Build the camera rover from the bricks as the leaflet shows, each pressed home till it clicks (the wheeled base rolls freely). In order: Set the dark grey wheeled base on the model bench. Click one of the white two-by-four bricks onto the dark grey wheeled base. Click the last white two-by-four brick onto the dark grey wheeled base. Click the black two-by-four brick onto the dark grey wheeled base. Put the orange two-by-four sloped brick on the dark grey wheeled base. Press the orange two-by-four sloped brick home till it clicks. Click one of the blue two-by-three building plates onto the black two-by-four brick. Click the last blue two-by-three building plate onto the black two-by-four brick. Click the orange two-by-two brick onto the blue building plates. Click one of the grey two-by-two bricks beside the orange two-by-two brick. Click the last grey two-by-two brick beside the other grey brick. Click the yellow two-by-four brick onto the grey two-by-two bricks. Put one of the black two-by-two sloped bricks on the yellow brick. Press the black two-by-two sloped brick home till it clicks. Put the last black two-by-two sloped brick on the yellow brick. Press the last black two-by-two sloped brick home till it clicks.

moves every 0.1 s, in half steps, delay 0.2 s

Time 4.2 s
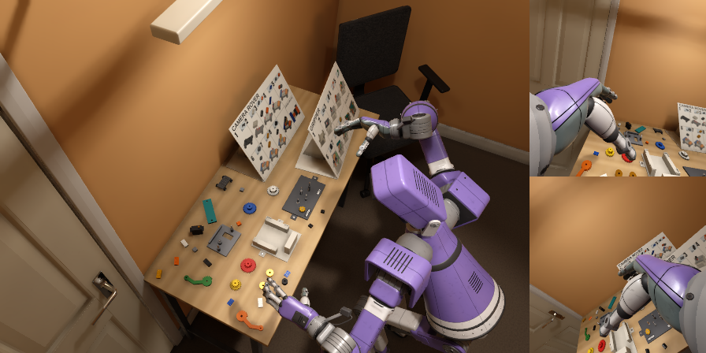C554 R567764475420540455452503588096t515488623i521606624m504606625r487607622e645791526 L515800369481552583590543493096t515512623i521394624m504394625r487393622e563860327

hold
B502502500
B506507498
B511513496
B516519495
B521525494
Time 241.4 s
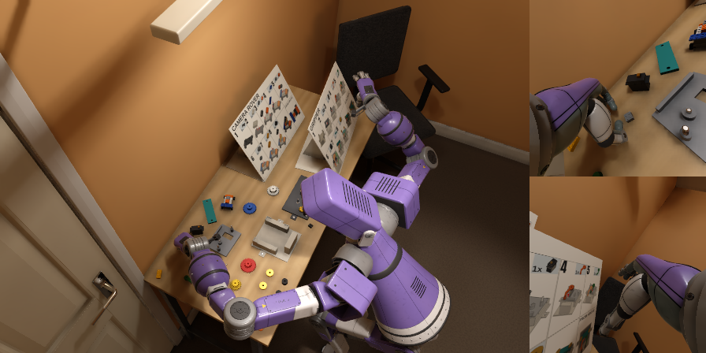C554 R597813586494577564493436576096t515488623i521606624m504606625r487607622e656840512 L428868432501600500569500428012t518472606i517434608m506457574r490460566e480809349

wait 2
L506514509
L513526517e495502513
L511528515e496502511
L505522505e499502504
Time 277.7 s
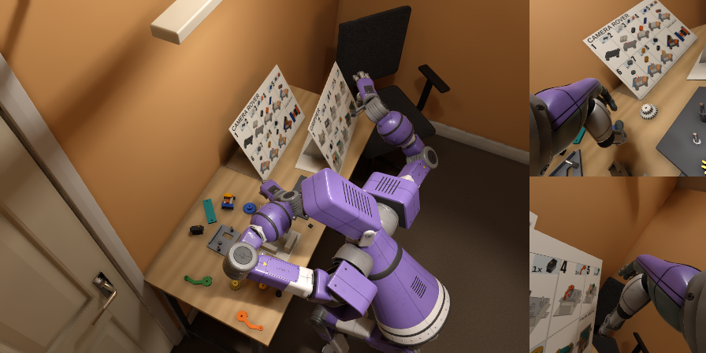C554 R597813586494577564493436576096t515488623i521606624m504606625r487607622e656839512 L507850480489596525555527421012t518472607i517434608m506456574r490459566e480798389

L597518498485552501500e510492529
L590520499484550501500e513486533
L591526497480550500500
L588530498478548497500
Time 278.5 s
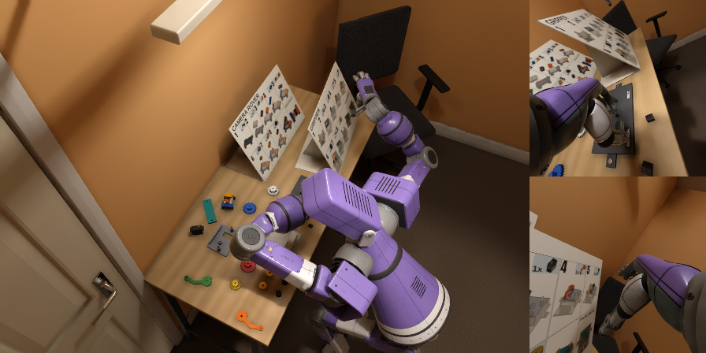C554 R597813586494577564493436576096t515488623i521606624m504606625r487607622e656839512 L547861477499600505487505401012t518472607i517434608m506456574r490459566e485796403

L516526499498508500500e503512515
L506516499500504500500e501506506
hold
hold
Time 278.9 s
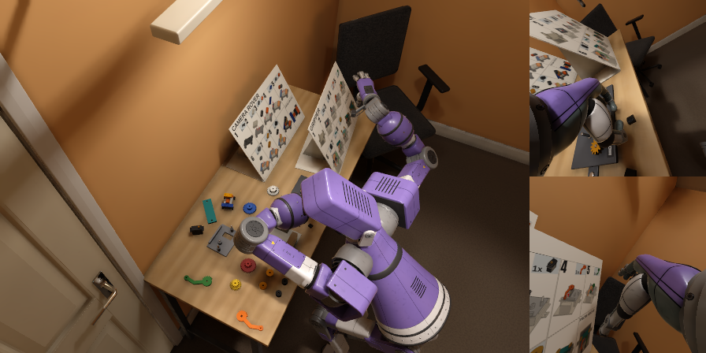C554 R597813586494577564493436576096t515488623i521606624m504606625r487607622e656840512 L553867477500600500475500403012t518472607i517434608m506456574r490459566e488798410

hold
hold
hold
L509516496
L518532494
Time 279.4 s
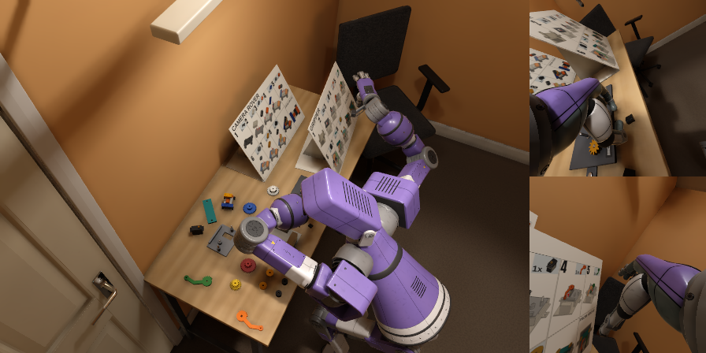C554 R597813586494577564493436576096t515488623i521606624m504606625r487607622e656839512 L553868477500600500474500403012t518472607i517434608m506456574r490459566e488799410

L515534495
L507524497
L500516498
L500510500
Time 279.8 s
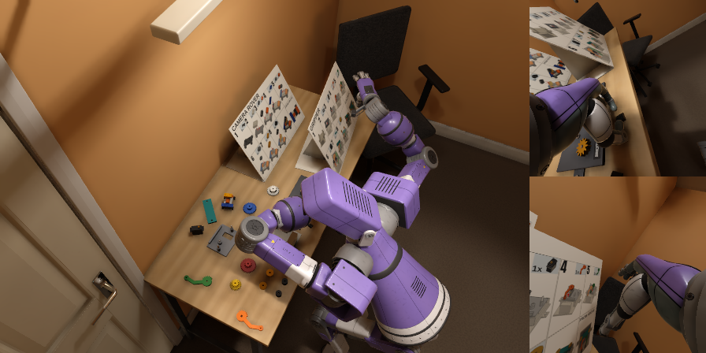C554 R597813586494577564493436576096t515488623i521606624m504606625r487607622e656839512 L556873476500600500475500403012t518472607i517434608m506456574r490459566e488803413

L500508500
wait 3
Li500499501
Lt499501500
hold
Li499499502
Lt500498501i500501502
L498502498t500496501i500504501
L498500498
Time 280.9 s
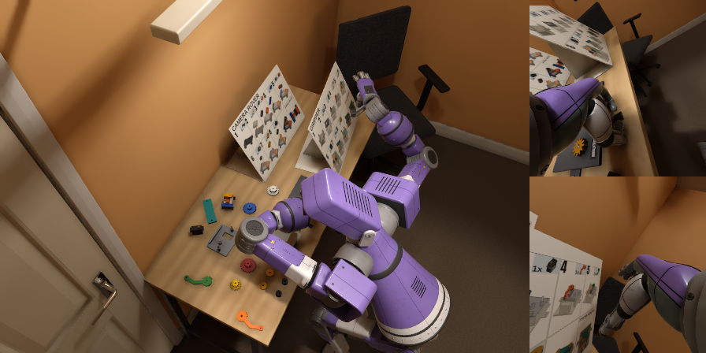C554 R598813586494577564493436576096t515488623i521606624m504606625r487607622e656839512 L556875476500600501475500403012t517472606i518435607m506456574r490459566e488805413

Lt500496500i500505500
Li500505501
Lt500498500
Lt500502500i500501500
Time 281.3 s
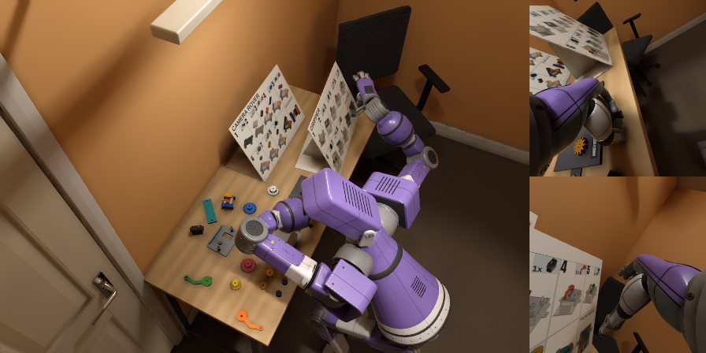C554 R597813586494577564493436576096t515488623i521606624m504606625r487607622e656839512 L556874476500600500475500403005t517468607i518439608m506456574r490459566e488804413

Lt501499498i501502498m500500499r500500499
L500502498t501496497i501504497m500500497r500500497
L500498500t501495497i501505497
L500492500t500495498i501506497m500500497r500500497
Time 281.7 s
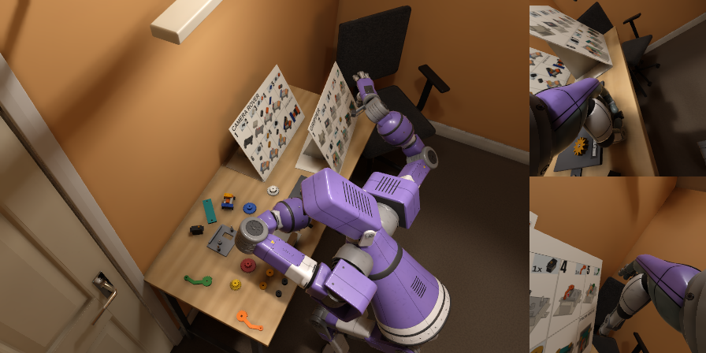C554 R597813586494577564493436576096t515488623i521606624m504606625r487607622e656839512 L556874476500600500475500403005t518468606i519441607m506456573r490459565e488804413

L500486500i501506498m500500497r500500497
L500482500t500496500m500500497
L500480500i501507497m500500497r500500497
L500482500t500496499i501508496m500500497
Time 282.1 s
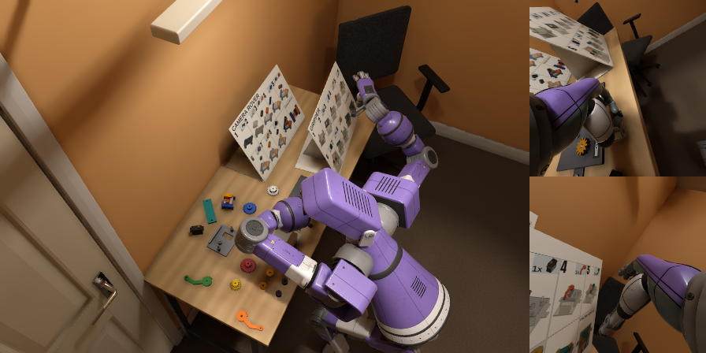C554 R597813586494577564493436576096t515488623i521606624m504606625r487607622e656839512 L556872475500600500474500403002t518466605i519441608m507456569r490459561e488803413

Lm500500497r500499497e501484496
hold
Lt500495499m500499498r500499498
hold
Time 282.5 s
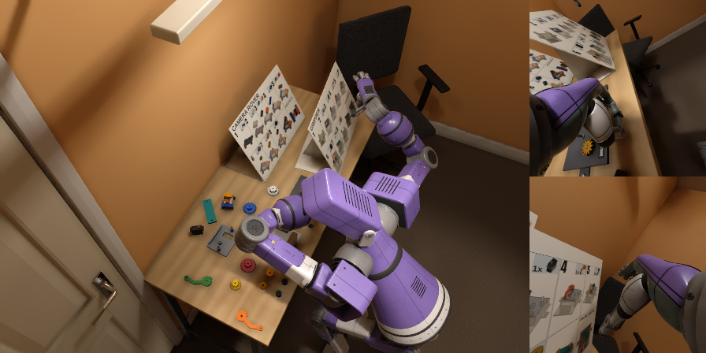C554 R597813586494577564493436576096t515488623i521606624m504606625r487607622e656840512 L556869475500600500475500403002t518466605i518442609m507456565r490459558e488800412

hold
L500510500i502508495m500500499r499499499
L500520500
L500520500
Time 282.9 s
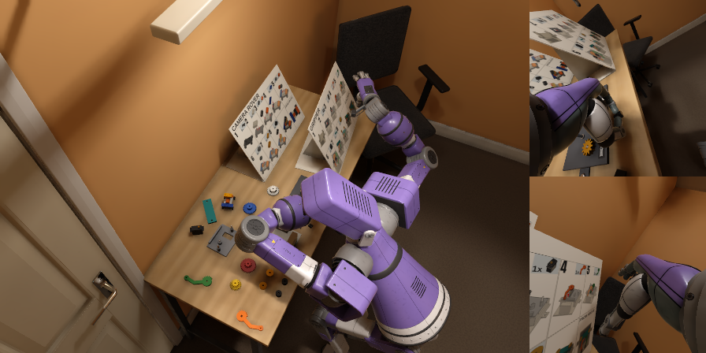C554 R597813586494577564493436576096t515488623i521606624m504606625r487607622e656840512 L556870475500600500474500403002t518466606i518442609m507455564r490458556e488800412

L500516500
L500510500
L500506502
hold
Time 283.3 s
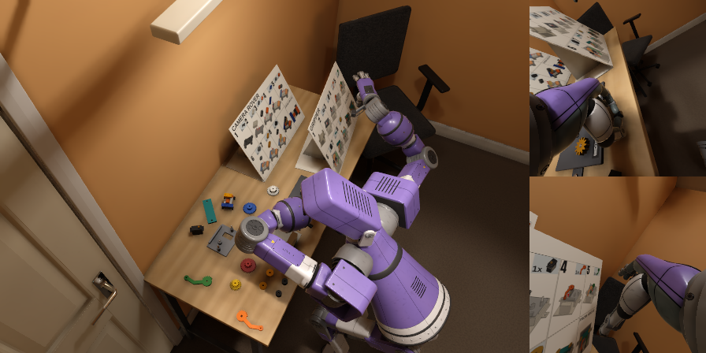C554 R597813586494577564493436576096t515488623i521606624m504606625r487607622e656840512 L556874475500600500475500403002t518466606i519442609m507455563r489457556e488803413

L500502500
hold
hold
Lt500498500i501504498
Lt499500500i500501500
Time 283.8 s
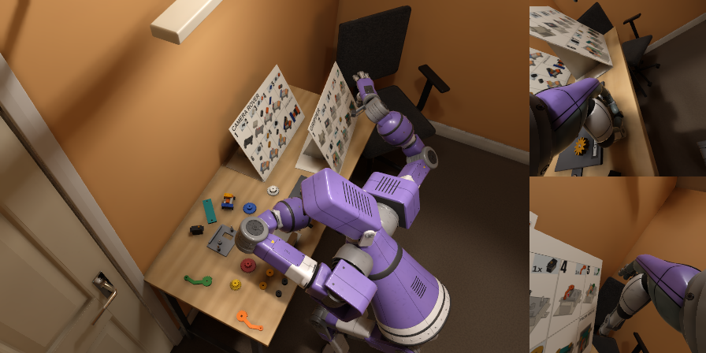C554 R597813586494577564493436576096t515488623i521606624m504606625r487607622e656840512 L556874475500600500475500403002t518466606i519442609m507455563r489457556e488803413

Lt500501500i500499500
Lt500502500i500498500
Lt500503501i500497500
Lt500503501i499497500
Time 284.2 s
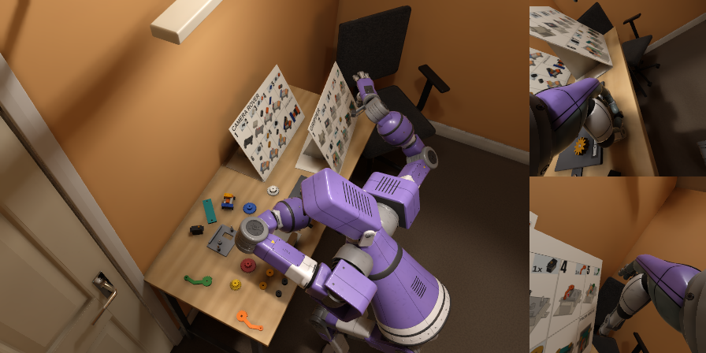C554 R597813586494577564493436576096t515488623i521606624m504606625r487607622e656840512 L556874475500600500475500403004t518467606i519441609m507455563r489457556e488803413

Lt500505501i499494500m500501504r500501504
Lt500503499i499494499m500501507r500501505
Lt499501499m500501507r501501505
Lm500500506r501501505
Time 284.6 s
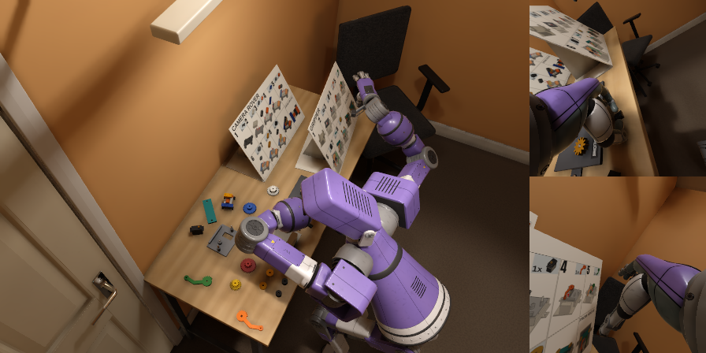C554 R597813586494577564493436576096t515488623i521606624m504606625r487607622e656840512 L556874476500600500475500403011t518472607i518436608m507456565r489458558e488804413

Li499500500m500500504r500501505
Lm500500503r500501504
Li500501500
hold
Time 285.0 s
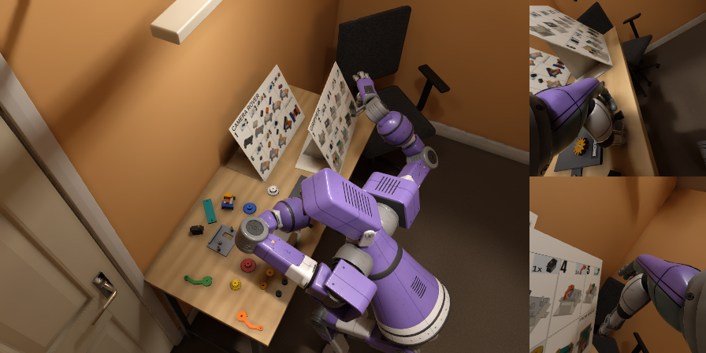C554 R597813586494577564493436576096t515488623i521606624m504606625r487607622e656840512 L556874475500600500475500403012t517472606i517433608m507457573r490459565e488804413

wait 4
L500502502500498500500
L502502502500494500500
L502502502500494500500
L502502500500496500500
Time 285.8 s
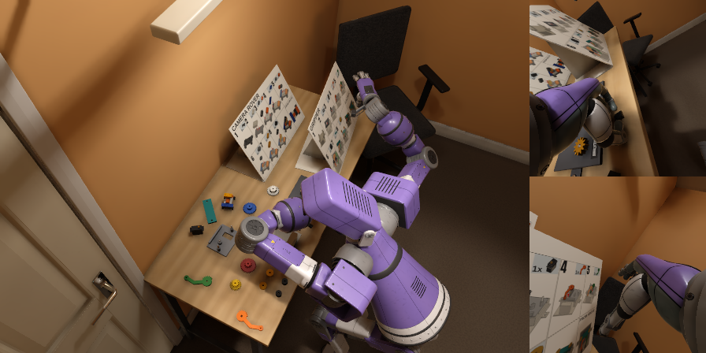C554 R597813586494577564493436576096t515488623i521606624m504606625r487607622e656840512 L556874476500600500476500403012t517472606i518434608m507457574r490460566e488804413

L500502500
L500502500
hold
Li499499501
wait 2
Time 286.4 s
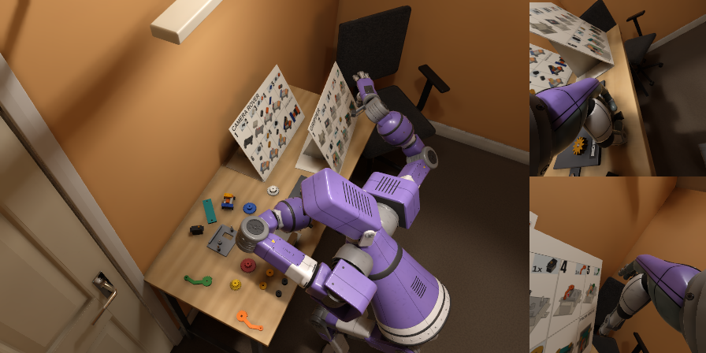C554 R597813586494577564493436576096t515488623i521606624m504606625r487607622e656840512 L556874476500600500478500402011t517472606i517434607m507457574r490460566e488804414

L500500500
hold
L500500500
Li499499501
hold
Li499498501
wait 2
Lt500495500i500505500
Li501505500
Li501505500
L500500500i501505500
Li500505500
